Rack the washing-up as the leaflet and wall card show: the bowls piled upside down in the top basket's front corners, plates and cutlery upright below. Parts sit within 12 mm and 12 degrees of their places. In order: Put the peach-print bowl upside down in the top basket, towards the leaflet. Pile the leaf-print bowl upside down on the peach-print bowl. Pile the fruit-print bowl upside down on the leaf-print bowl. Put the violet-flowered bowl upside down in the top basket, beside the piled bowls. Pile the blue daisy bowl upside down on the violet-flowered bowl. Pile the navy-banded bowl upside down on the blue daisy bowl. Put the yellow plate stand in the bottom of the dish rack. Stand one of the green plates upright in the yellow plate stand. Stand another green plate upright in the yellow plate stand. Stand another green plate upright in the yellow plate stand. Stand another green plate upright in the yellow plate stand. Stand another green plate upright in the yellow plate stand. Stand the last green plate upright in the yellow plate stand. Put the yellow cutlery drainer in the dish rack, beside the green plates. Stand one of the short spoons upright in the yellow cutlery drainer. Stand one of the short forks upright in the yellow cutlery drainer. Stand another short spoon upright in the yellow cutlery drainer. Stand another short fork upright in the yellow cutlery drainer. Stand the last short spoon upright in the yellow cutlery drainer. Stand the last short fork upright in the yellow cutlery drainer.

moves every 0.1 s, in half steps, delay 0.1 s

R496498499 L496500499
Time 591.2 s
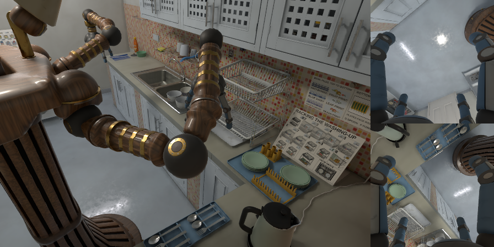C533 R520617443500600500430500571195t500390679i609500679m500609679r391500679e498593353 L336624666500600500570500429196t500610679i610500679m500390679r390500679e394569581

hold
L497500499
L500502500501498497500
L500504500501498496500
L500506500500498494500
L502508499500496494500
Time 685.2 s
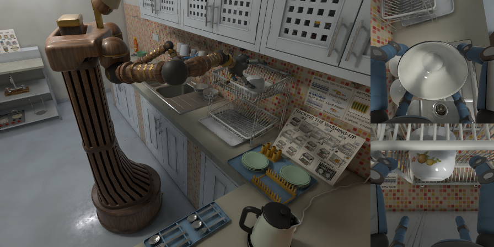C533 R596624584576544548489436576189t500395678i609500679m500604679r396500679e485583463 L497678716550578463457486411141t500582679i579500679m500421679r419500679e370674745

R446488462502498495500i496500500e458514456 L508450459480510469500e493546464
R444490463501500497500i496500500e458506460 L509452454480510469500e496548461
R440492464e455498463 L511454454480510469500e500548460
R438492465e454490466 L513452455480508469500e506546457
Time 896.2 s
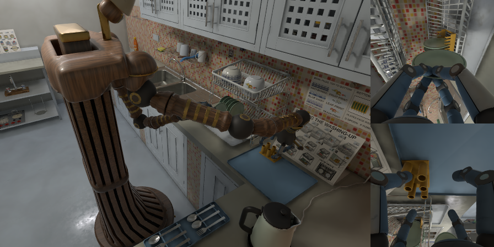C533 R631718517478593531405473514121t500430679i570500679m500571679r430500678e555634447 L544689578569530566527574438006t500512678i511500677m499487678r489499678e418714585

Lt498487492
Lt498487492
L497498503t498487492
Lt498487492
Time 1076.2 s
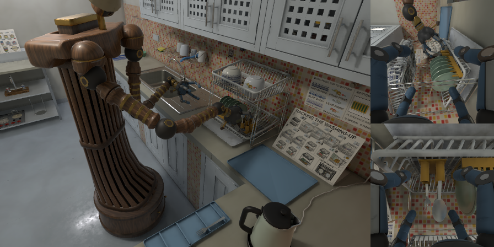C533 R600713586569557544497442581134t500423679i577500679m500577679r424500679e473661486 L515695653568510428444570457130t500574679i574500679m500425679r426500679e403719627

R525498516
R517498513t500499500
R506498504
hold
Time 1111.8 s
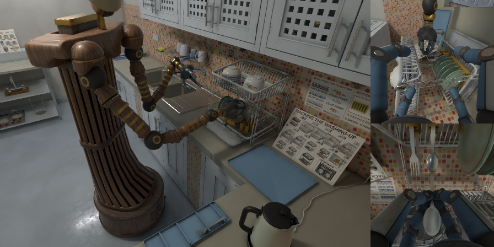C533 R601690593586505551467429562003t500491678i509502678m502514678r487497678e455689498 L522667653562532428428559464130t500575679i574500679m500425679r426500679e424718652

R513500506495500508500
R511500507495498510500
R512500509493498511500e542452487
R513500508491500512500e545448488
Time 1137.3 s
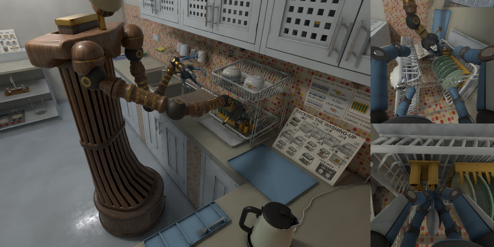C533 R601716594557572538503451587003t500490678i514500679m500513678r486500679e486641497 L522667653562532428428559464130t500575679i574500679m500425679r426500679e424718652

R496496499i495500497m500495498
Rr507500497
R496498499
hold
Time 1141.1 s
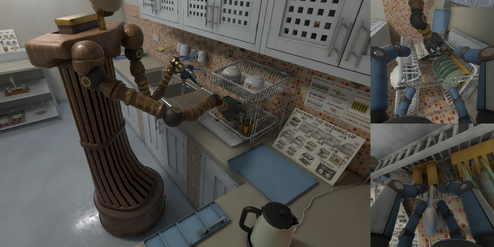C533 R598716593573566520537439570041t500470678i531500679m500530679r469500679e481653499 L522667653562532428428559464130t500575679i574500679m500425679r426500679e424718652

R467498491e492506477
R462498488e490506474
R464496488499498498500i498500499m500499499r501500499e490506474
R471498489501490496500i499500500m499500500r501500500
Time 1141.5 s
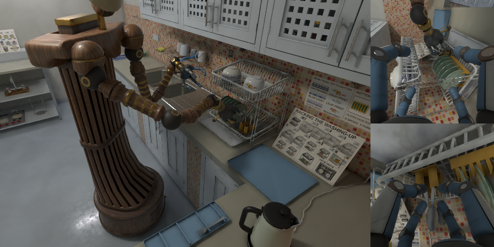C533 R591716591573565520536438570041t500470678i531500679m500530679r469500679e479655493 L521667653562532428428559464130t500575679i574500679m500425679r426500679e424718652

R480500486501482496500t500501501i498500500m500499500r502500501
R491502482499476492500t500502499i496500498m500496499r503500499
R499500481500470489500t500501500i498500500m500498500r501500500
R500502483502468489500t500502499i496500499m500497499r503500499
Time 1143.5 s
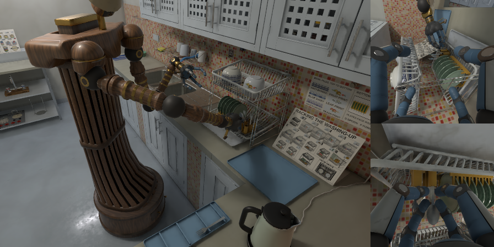C533 R593717584556548567468438571028t500476678i522500678m500524678r477500678e484629480 L522667653562532428428559464130t500575679i574500679m500425679r426500679e424718652

R506502517503512501500m500500501r499500501
R507500514500508500500
R509498514
R509498512
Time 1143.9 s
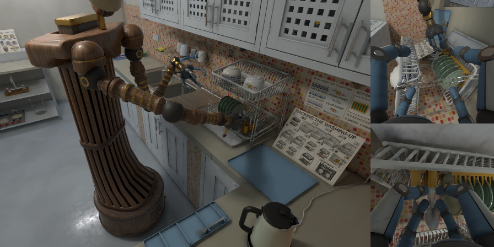C533 R595718588560548564473437572028t500476679i524500679m500524679r476500679e483635482 L521667653562532428428559464130t500575679i574500679m500425679r426500679e424718652

R508498510502502499500
R508498510
hold
hold
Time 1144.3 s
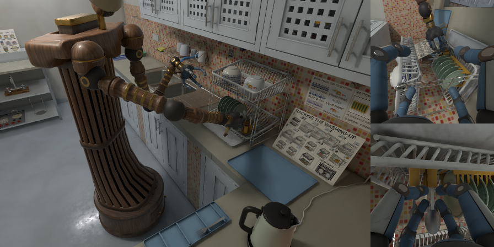C533 R597718590560547564473436572028t500476679i524500679m500524679r476500679e484635485 L522667653562532428428559464130t500575679i574500679m500425679r426500679e424718652

R496498499
hold
hold
R496496501
R495494504
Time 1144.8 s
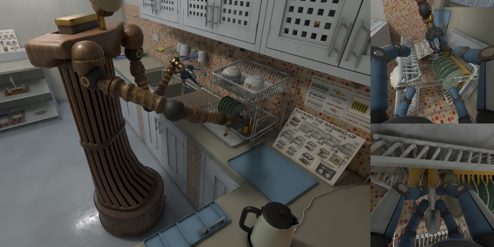C533 R597718590560547564473436572028t500476679i524500679m500524679r476500679e484636485 L521667653562532428428559464130t500575679i574500679m500425679r426500679e424718652

hold
R496498499
hold
Rt500505500i496500500m500494500r505500500
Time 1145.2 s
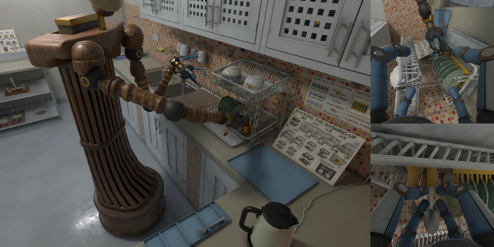C533 R597718591560547564473436572028t500476679i524500679m500524679r476500679e484636485 L521667653562532428428559464130t500575679i574500679m500425679r426500679e424718652

hold
Rt500505500i496500500r505500500
Rt500505500i495500500m500494500r506500500
Rt500505500i495500500m500494500r506500500
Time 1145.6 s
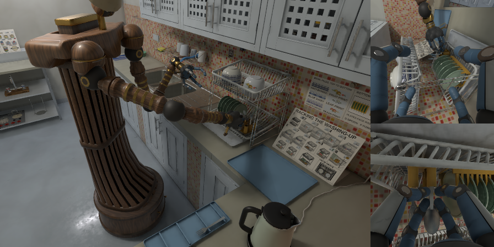C533 R597718591560547564473436572017t500482679i520500679m500518679r481500679e484636485 L522667653562532428428559464130t500575679i574500679m500425679r426500679e424718652

Rt500505500i495500500m500494499r506500499
Rt500506500i495500500m500499499r501500499
Rt500506500i495500500
Rt500506500i495500500
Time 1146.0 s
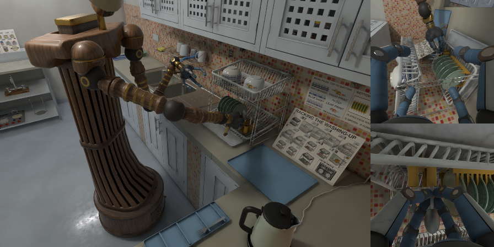C533 R597717591560547564473436572008t500489679i514500679m501516680r482499680e484636485 L521667653562532428428559464130t500575679i574500679m500425679r426500679e424718652

Rt500506499i494500499
Ri493500499
Rt500503499i494499499m499498499r502501499
Rt500505497i493498496m499493497r507501497
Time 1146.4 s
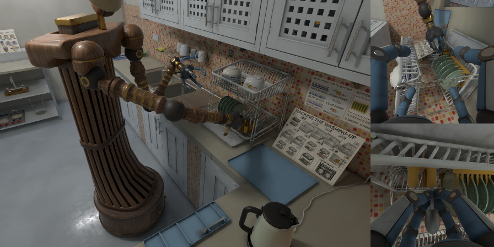C533 R597718591560547564473436572006t500491680i512502681m501517680r482499680e484636485 L522667653562532428428559464130t500575679i574500679m500425679r426500679e424718652

Rr506501497
Rt500506497m500493497r507500497
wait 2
Rm499494497
R497496499i493498496r506501497
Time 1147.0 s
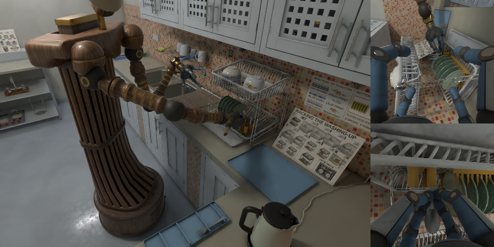C533 R597718591560547564473436572003t500492680i512502680m501515679r483499679e484636485 L521667653562532428428559464130t500575679i574500679m500425679r426500679e424718652

hold
hold
R497498499
Ri492498496
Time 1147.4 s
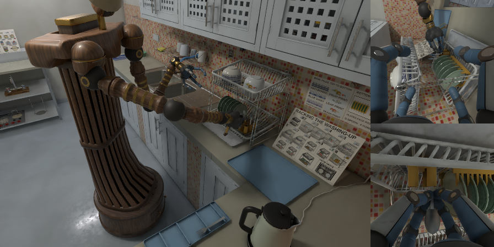C533 R597717591560547564473436572003t500493680i512502680m501515679r483499679e484635485 L522667653562532428428559464130t500575679i574500679m500425679r426500679e424718652

R496498499m499493497
hold
Rr507501497
hold
Rt500509494i486498492m499488493r512501493
Rt500515491i479498487m499480488r520501488
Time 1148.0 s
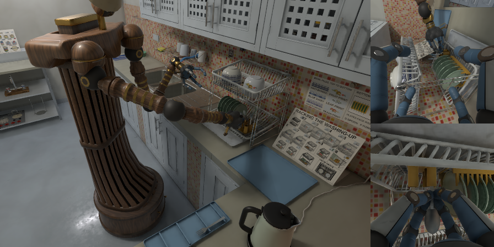C533 R597717591560547564473436572003t500493680i512502680m501515679r484499679e484636485 L522667653562532428428559464130t500575679i574500679m500425679r426500679e424718652

R498496501498502501500t500517489i474498483m499476484r524501485
R496492501496504501500
R497490503495506504500
R497490503493508505500m501479487
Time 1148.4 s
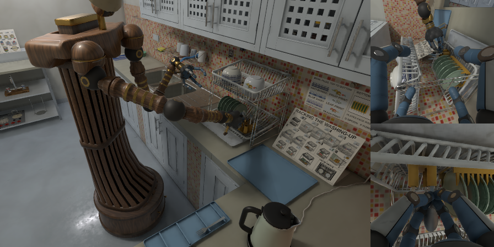C533 R597717591561549562475437574000t500495678i511504679m499512677r488497677e484635485 L522667653562532428428559464130t500575679i574500679m500425679r426500679e424718652

R494486506495510504500
R489482504498512501500t500511494i482496489m501487492r514503492
R488480502501512497500
R493476498501514496500t500512493i481497488m502486491r516502490
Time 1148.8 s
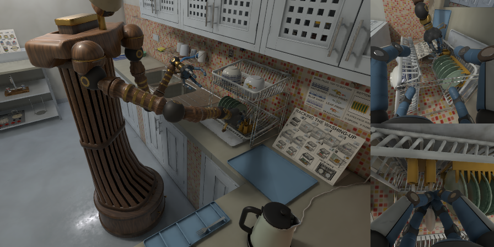C533 R596714592565552555483439578000t500495678i511503679m498511677r486498678e481641483 L522667653562532428428559464130t500575679i574500679m500425679r426500679e424718652

R493474498501514496500t500513491i478497486m502484489r518502488
R493476498501514496500t500512492i480497488m502486491r516502490
R494482500501512497500t500513492i478497487m502484490r518502489
R496490499501506497500t500515490i476497484m502482488r521502487
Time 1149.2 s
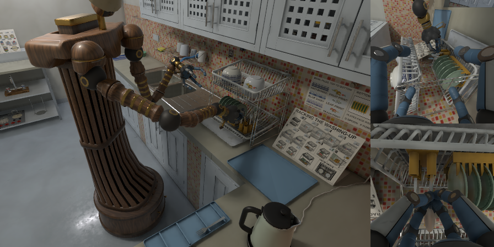C533 R595709592571551549489440579000t500495678i511503679m498511676r486498678e477650481 L521667653562532428428559464130t500575679i574500679m500425679r426500679e424718652

Ri475497484m502481488
Rt500511494i482496489m502487493r515502492
Rt500506496i488496493m502493496r509502495
R498502501501506502500t500505497i490496494m502495497r507502496
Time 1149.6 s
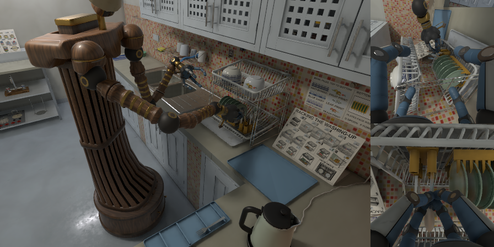C533 R595709592572550548490439579000t500495678i511503679m498511677r486498678e477651481 L522667653562532428428559464130t500575679i574500679m500425679r426500679e424718652

R502508506499516504500i489497494m502494497r508502496
R503512508500522506500t500507497
R501512508500524506500t500507496i488497493r509502495
R500512506501524504500i487497493m502493496
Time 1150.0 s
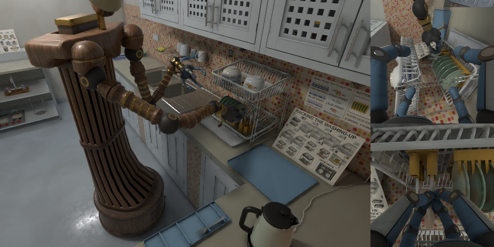C533 R597711592575553539502439579000t500494679i512503680m498511677r485498678e477657488 L522667653562532428428559464130t500575679i574500679m500425679r426500679e424718652

R497514503504522501500r510502495
R496514499508522499500t500507496
R494512502508520499500r509502495
R494512502508520497500i488497493
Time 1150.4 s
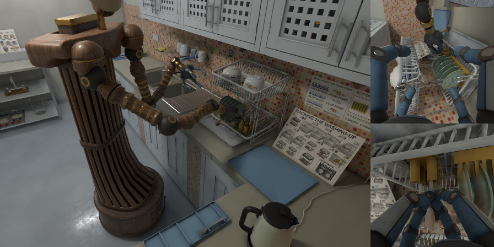C533 R597715593580553528516436575000t500494679i512503680m498511677r485498678e474665494 L522667653562532428428559464130t500575679i574500679m500425679r426500679e424718652

R494512500509520497500
R494510500508514497500t500504497i491497494m502496497r506502496
Rt500490501i503497498m502507500r497502499
R497498497499502498500t500480501i517497500m502518502r486502501
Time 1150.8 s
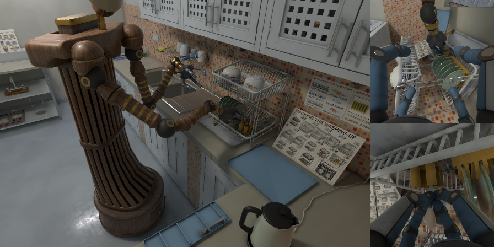C533 R596717593583551521524432569000t500494678i512503679m498511677r485498678e471671498 L521667653562532428428559464130t500575679i574500679m500425679r426500679e424718652

Rt500476501i521497500m502521502r483502501
Rt500481500
Rm500509501
hold
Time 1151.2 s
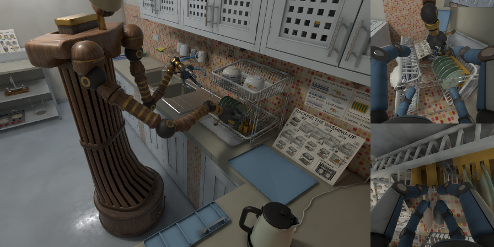C533 R596717593584550521524432569041t500470679i531500679m500530678r470500678e471671498 L522667653562532428428559464130t500575679i574500679m500425679r426500679e424718652

Ri501500500
Rr499500500
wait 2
R497498499
R489498498
R475496494
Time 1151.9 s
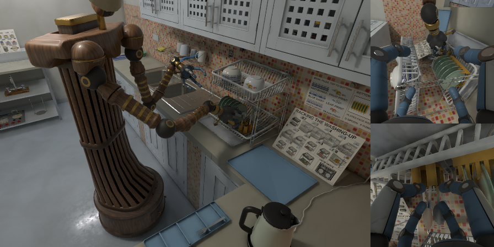C533 R596717593584550521524432569045t500467679i533500679m500532679r467500679e471671498 L522667653562532428428559464130t500575679i574500679m500425679r426500679e424718652

R465494491
R462494488
R462496490
R469498490500498500500e488506479
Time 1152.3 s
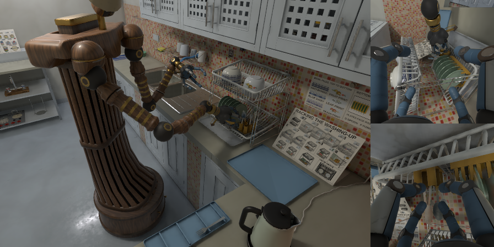C533 R589716591584550521524432569045t500467679i533500679m500532679r467500679e466675493 L521667653562532428428559464130t500575679i574500679m500425679r426500679e424718652

R479500489500490500500t500502499i497500499m500498499r502500499e494496470
R493498486499480498500t500505498i493500497m500493497r507500497e498484460
R502498482497472497500t500501500i499500500m500499500r501500500
R508498482497468497500t500502499i497500499m500497499r503500499
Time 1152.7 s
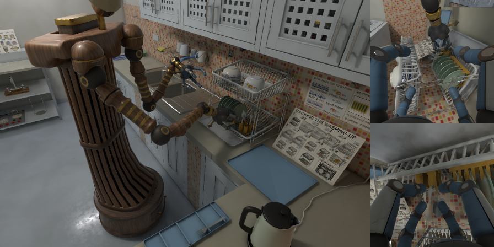C533 R585716589582550529516432572039t500470678i529500677m500529677r471500677e465672484 L521667653562531428428559464130t500575679i574500679m500425679r426500679e424718652

R511500483497466499500t500500501i501500502m500502502r498500502
R511500483497466499500i499500500m500500501r500500501
R511498479497466499500t500503499i496500498m500496498r504500498
R512498481497464499500t500502500i498500500m500498500r503500500
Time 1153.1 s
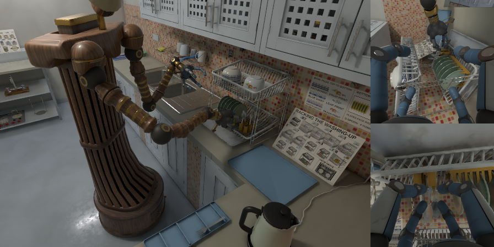C533 R588717587573549547496434575040t500471679i529500678m500530679r470500679e470659475 L522667653562532428428559464130t500575679i574500679m500425679r426500679e424718652

R512496481499464498500t500502499i497500499m500497499r503500499
R513496483497466499500t500499501i502500502m500502502r498500502
R513496483497466497500t500500501i501500501m500500501r499500501
R516494479497466497500t500501499i498500499m500498499r502500499
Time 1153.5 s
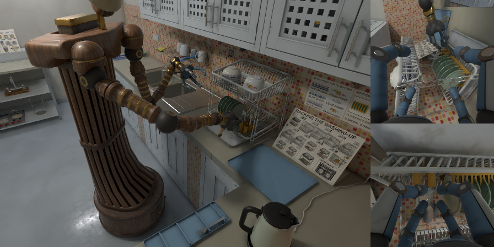C533 R590718584560549563475436573036t500472678i527500678m500528678r472500678e481634476 L522667653562532428428559464130t500575679i574500679m500425679r426500679e424718652

R516492479497468499500t500501500i499500500m500499500r501500500
R515488484497470499500
R511492494496476499500t500502500i496500499m500496499r504500499e521476558
R508496505496486499500t500505498i493500497m500492497r507500497
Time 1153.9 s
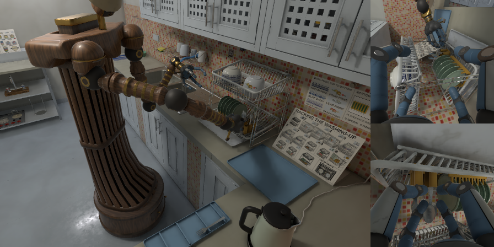C533 R593717580545549575458438566034t500473678i527500678m500527678r473500678e488620488 L522667653562532428428559464130t500575679i574500679m500425679r426500679e424718652

R505498507t500503501i497500501m500497501r503500501
Rt500501500i499500500m500499500r501500500
R498498501t500498501i503500502m500503502r497500502
Rt500501500i499500500m500499500r501500500
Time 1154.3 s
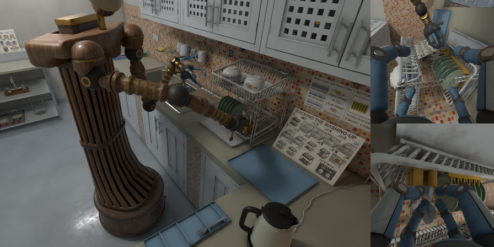C533 R594717582542550576455439565027t500476678i523500678m500523678r477500678e489620491 L522667653562532428428559464130t500575679i574500679m500425679r426500679e424718651

Rt500504499i495500498m500494498r505500498
R501498502502504499500t500501500i499500500m500498500r502500500
R506500511502510499500t500498501i502500501m500503501r498500501
R510502516500510500500i504500502
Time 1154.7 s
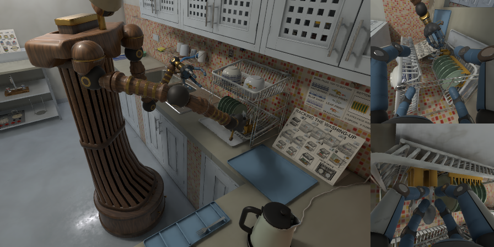C533 R595717583544549575457438566023t500478678i521500677m500520677r479500677e489621491 L522667653562532428428559464130t500575679i574500679m500425679r426500679e424718652

R510502516500508500500
R509500514
R506498511
R506496511
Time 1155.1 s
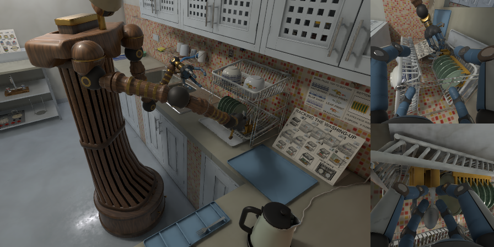C533 R598718586547549573460438568030t500475679i524500679m500525679r476500679e489623494 L522667653562532428428559464130t500575679i574500679m500425679r426500679e424718652

R506498511
R502498510
R496498508
R491498503
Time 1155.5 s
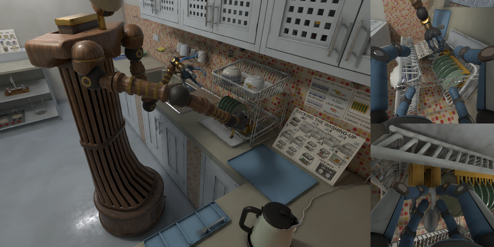C533 R600718589547549573460438568030t500475679i524500679m500525679r476500679e490623497 L522667653562532428428559464130t500575679i574500679m500425679r426500679e424718652

R490498502
R490498502
R491498503
R491496503
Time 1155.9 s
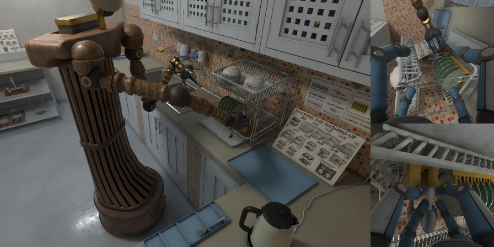C533 R598718590547549573460438568030t500475679i524500679m500525679r476500679e489623496 L521667653562532428428559464130t500575679i574500679m500425679r426500679e424718652

R490496502
hold
hold
hold
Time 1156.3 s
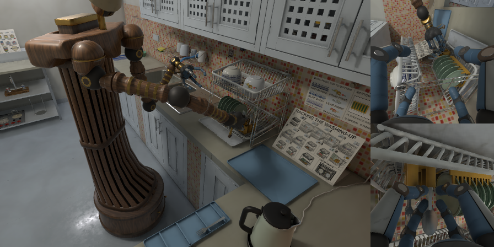C533 R597718590547549573460438568030t500475679i524500679m500525679r476500679e489623495 L521667653562532428428559464130t500575679i574500679m500425679r426500679e424718652

R502498495
R504498492
hold
hold
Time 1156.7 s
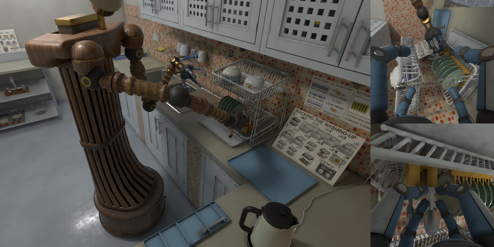C533 R598718589547549573460438568030t500475679i524500679m500525679r476500679e489623495 L522667653562532428428559464130t500575679i574500679m500425679r426500679e424718652

hold
R497496499500496500500
R499496498499490498500
R499498498497488499500e501510521
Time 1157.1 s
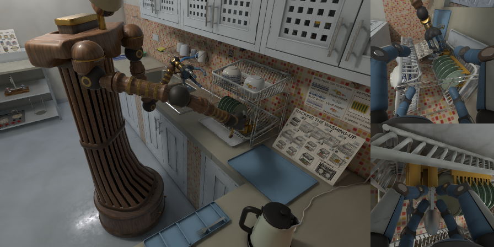C533 R598718589545549575457438566030t500475679i524500679m500525679r476500679e490623497 L521667653562532428428559464130t500575679i574500679m500425679r426500679e424718652

R499498498498490501500
R498498494500490500500
R498496494500488500500
hold
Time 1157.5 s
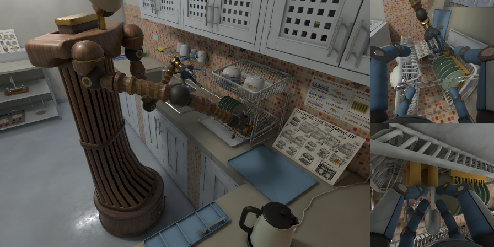C533 R598718589538550578452439563030t500475679i524500679m500525679r476500679e490624500 L522667653562532428428559464130t500575679i574500679m500425679r426500679e424718652

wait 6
R497496497
hold
hold
R496498499
